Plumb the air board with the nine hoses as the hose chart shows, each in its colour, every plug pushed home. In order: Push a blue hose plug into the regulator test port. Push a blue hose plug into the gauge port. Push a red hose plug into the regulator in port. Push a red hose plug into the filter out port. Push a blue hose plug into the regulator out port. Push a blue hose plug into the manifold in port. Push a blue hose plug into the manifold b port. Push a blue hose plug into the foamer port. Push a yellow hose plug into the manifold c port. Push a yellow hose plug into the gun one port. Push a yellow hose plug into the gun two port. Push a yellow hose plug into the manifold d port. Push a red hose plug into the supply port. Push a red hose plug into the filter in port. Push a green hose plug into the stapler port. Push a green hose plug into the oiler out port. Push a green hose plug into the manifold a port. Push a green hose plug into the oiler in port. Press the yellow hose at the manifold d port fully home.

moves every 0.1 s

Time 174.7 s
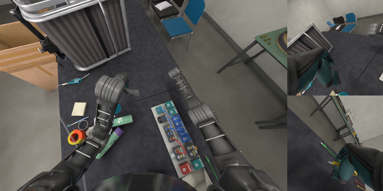C568 R585693338505590456599500511001t516535605i518557608m506545563r490543555e573618272 L479618312500600500501500400011t518472606i518435607m506457575r490459566e442639244 E500569

R486505458486509499500
R493503474492505500500
R498501485496503500500t503516491
R499501488497502500500t502512495i503488493
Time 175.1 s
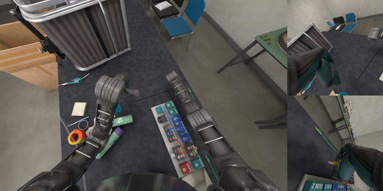C568 R579696324501583445600500502001t516535605i518557608m506545563r490543555e571624266 L477620311500600500500500400011t518472606i518435607m506457575r490459566e440641242 E500569

R497501490t502507497i502492495m500500499r499501500e507502496
R495499493499501501500t501507497e517493503
R498500490497502501500e526485509
R501501487496503500500t501509495i502490494e524484510
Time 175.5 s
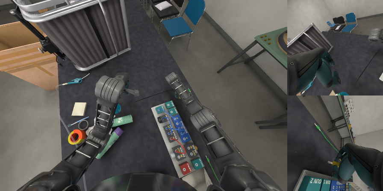C569 R578693320499582442600500500002t516534606i519558608m506545562r489544555e577620266 L478617311500600500499500400011t518472606i518435607m506457575r490459566e440638243 E500569

R501502486496503500500t502511494i502488493m500500501e518487507
R498501488497502501500t502513493i502486492e512489505
R498500489497502501500t502515492i500485491e510492503
R498500484496503500500t503513494i498488493e512491503
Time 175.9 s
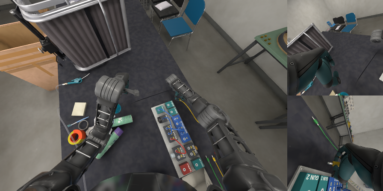C569 R576697315498579439600500497001t515535605i520557608m506545563r489544555e582619269 L476621311500600500500500400011t518472606i518435607m506457575r490459566e439642243 E500569

R495502468493506500500t503511495i501488493e519488502
R493504452489508501500t503508497i502491495m500500499e524487500
R493506441487509502500t503510495i502489493e526491495
R492508439487509502500t503512494i497488493e523495492
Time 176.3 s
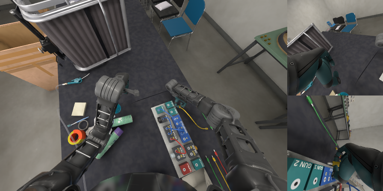C569 R573698298492571430599500488001t515535606i521557608m506545562r489544555e591614269 L476621311500600500500500400011t518472606i518435607m506457575r490459566e439642243 E500569

R492509441487509502500t504514493i501486491m500500501e518497492
R492509445488509503500t504516492i501485490m500500501e514496495
R495509452489509503500t504517491i498484489e511496497
R498509460491507503500e508496498
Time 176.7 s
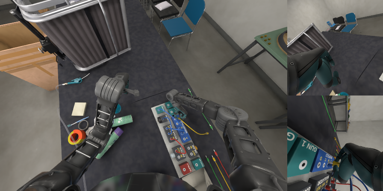C569 R570702275481558421597500476001t516535606i518557608m506545563r489544555e597613267 L476621311500600500500500400011t518472606i518435607m506457575r490459566e439642243 E500569

R499510473494505502500t504517490e502498500
R498509484e499501500
R498506494
R499502498499500500500t504513494i502487492
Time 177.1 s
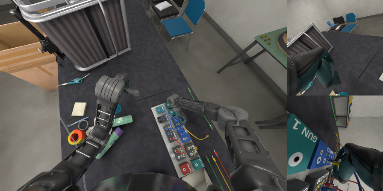C569 R570705267476554419596500472001t516535605i519557608m506545563r489544555e598613266 L476621311500600500500500400011t518472606i518435607m506457575r490459566e439642243 E500569

Rt503508497i501491495m500500499
R500500500t503507497i501492495
hold
hold
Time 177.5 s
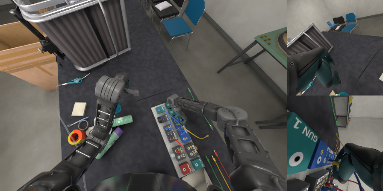C569 R569705266476553419596500472002t517534606i518558608m506545562r489544555e597613266 L476621311500600500500500400011t518472606i518435607m506457575r490459566e439642243 E500569

hold
hold
hold
hold
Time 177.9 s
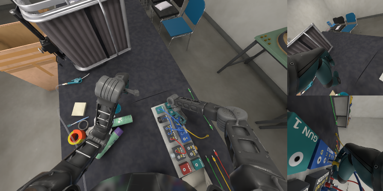C569 R569705266476553419596500472002t518534606i519557608m506545562r489544555e597613266 L476621311500600500500500400011t518472606i518435607m506457575r490459566e439642243 E500569

hold
hold
hold
hold
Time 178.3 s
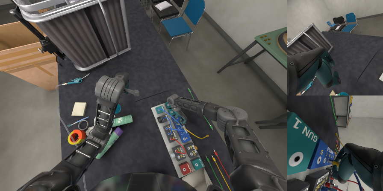C569 R570705266476553419596500472002t518534606i519557608m506545562r489544555e597613266 L476621311500600500500500400011t518472606i518435607m506457575r490459566e439642243 E500569

R501503498
R502507495
R502508495
R500506498
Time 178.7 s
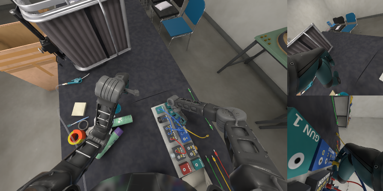C569 R570707265476553418596500472002t518534606i519557608m506545562r489544555e597614266 L476621311500600500500500400011t518472606i518435607m506457575r490459566e439642243 E500569

R500504501
R500504501
R500503502t500508496m500500501
R499502505
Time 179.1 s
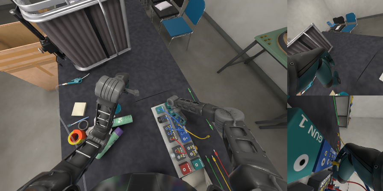C569 R570708265476553418596500472002t517534606i519557608m506545562r489544555e596615266 L476621311500600500500500400011t518472606i518435607m506457575r490459566e439642243 E500569

R499501507
R499501507t501509496i502490495
R498501505t502511495i503488494
R498501503t503513493i503487493
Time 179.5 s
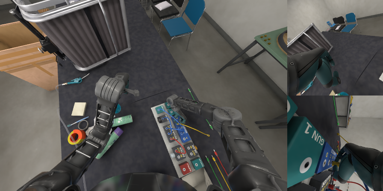C569 R570709267476553418596499472002t517535606i520558608m506545563r489544555e594615266 L476621311500600500500500400011t518472606i518435607m506457575r490459566e439642243 E500569

Rt503515492i501485491
Rt503517491i499483489
Rt503516492
Rt502513493i503486491
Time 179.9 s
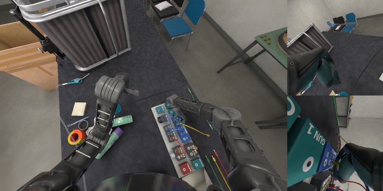C569 R570709268476553418596500472001t517535606i518558609m506545563r489544555e594615266 L476621311500600500500500400011t518472606i518435607m506457575r490459566e439642243 E500569

Rt502509496i502490495m500500499
R500500501t502508496
hold
hold
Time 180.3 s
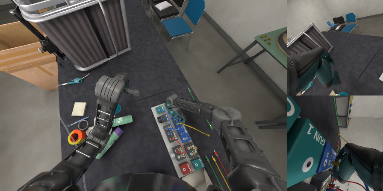C569 R570709268476553418596500472002t517534606i518558609m506545562r489544555e594615266 L476621311500600500500500400011t518472606i518435607m506457575r490459566e439642243 E500569

hold
R499501500
R499503500
R500507500t502510496i502489494m500500501
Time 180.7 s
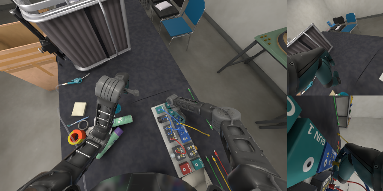C569 R570709268476553418596500472002t517534606i518558609m506545562r489544555e593616266 L476621311500600500500500400011t518472606i518435607m506457575r490459566e439642243 E500569

R500510499t502512494i502487492
R501511499t502514493i503486491
R501510500t503515492i501484489
Rt504517491i498484489
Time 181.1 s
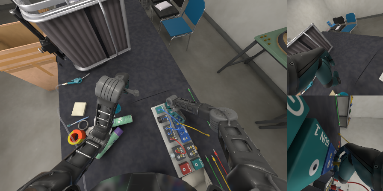C569 R570712268476553418596499472001t514535605i521557608m506545563r489544555e591617266 L476621311500600500500500400011t518472606i518435607m506457575r490459566e439642243 E500569

Rt506518490i502481487
Ri503481488
hold
R500500500i504482488
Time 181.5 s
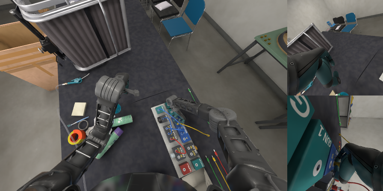C569 R570713268476553419596500472001t513535605i518557608m506545563r489544555e591618266 L476621311500600500500500400011t518472606i518435607m506457575r490459566e439642243 E500569

R500497500
R500497501
Rt505517491i503483489
Ri504482489
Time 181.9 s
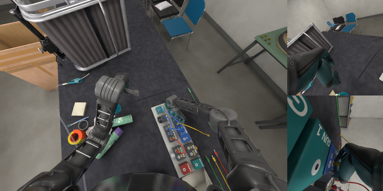C568 R571711267476553418596500472001t515535606i519557608m506545563r489544555e592617266 L477620311500600500500500400011t518472606i518435607m506457575r490459566e440641242 E500569

Rt505518490i504482488
Rr501499500
Rt504513493i503488491m500499502r501498503
Rt503503499i501499497m500499506r501497506
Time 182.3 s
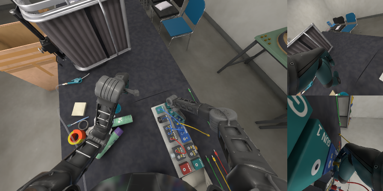C569 R570712268476553418596500472001t515535606i518557609m506545563r490543556e591617266 L476621311500600500500500400011t518472606i518435607m506457575r490459566e439642243 E500569

Rt502495501i499507499m500497509r500497509
Rt502493501i499508499m500499508r500499509
Rt502493501i499508499m500500502r500500508
Rt501497500i500504500m500500502
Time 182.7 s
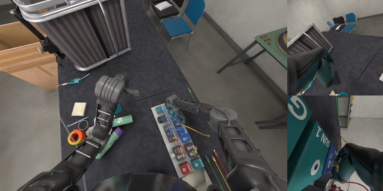C569 R570712268476553418596500472010t517528607i517565607m506543572r490540566e591617266 L476621311500600500500500400011t518472606i518435607m506457575r490459566e439642243 E500569

Ri500500501m500501502r500500504
Ri500499501
Ri500499500m500501502
Rt499500500r499501501
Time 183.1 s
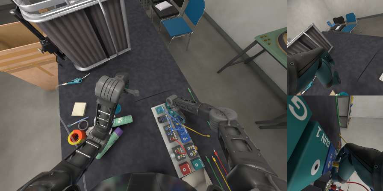C569 R570712268476553418596500472012t518528606i517566608m506543574r490540568e591617266 L476621311500600500500500400011t518472606i518435607m506457575r490459566e439642243 E500569

Rr499501500
hold
R501500499
R502496504r500500499
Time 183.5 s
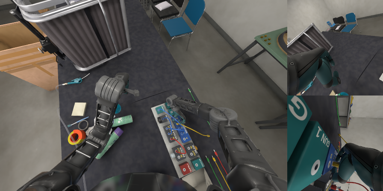C569 R570712268476553418596500472012t517528607i518566608m506543574r489540567e591617266 L476621311500600500500500400011t518472606i518435607m506457575r490459566e439642243 E500569

R505492512
R509488522502502500500
R515486529503504499500
R525488534508510497500e508486507
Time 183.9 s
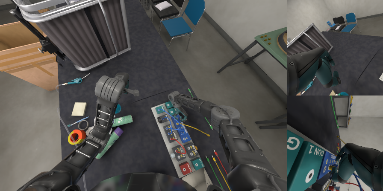C569 R573707276475555420595500470012t517528607i518566608m506544574r489540567e592615268 L476621311500600500500500400011t518472606i518435607m506457575r490459566e439642243 E500569

R534493537513515495500
R540497532517518492500
R540500524519518490500
R537501515521518487500
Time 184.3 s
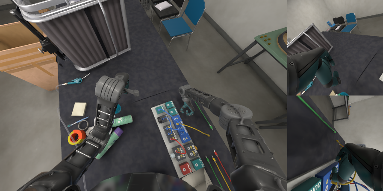C569 R588707290465573441586500448012t517528607i518566608m506544574r489540567e600609267 L476621311500600500500500400011t518472606i518435607m506457575r490459566e439642242 E500569

R535501510521517485500
R534501505520517484500
R534502500518518483500
R535502496516519483500e527484481
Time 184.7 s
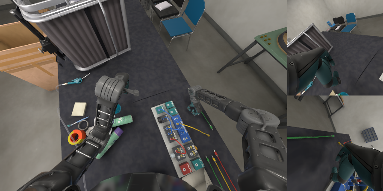C569 R602708294473592473570500429012t517528607i518566608m506544574r489540567e614603260 L476621311500600500500500400011t518472606i518435607m506457575r490459566e439642243 E500569

R535502491514521483500e523487483
R536502484510523485500
R534502478507523489500
R524502479503518495500e516507473
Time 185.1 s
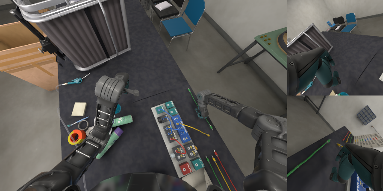C569 R616709290487599492548500412012t517528607i518566608m506544574r489540567e623598252 L476621311500600500500500400011t518472606i518435607m506457575r490459566e439642243 E500569

R514501484501511499500e511518468
R510501486500508500500e507522468
R510500487500507500500e505518472
R511499487500507501500e504515475
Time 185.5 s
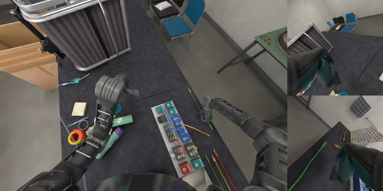C569 R624706281488599496531500405012t517528607i518566608m506544574r489540567e628602239 L478617311500600500499500400011t518472606i518435607m506457575r490459566e440638243 E500569

R509499487500507501500e503512478
R509500485499508501500e501512478
R509501479499510502500e501514471
R510501471499513504500e501515462
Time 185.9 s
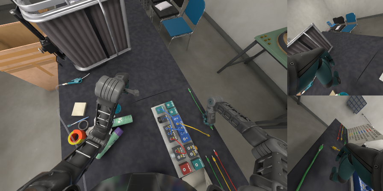C569 R626709276486599497521500402012t517528607i518566608m506544574r489540567e627610230 L476621311500600500500500400011t518472606i518435607m506457575r490459566e439642243 E500569

R511501466500514504500e501513459
R510501466500514504500e497515458
R510502467500513502500e492518458
R509502465500513501500e489518459
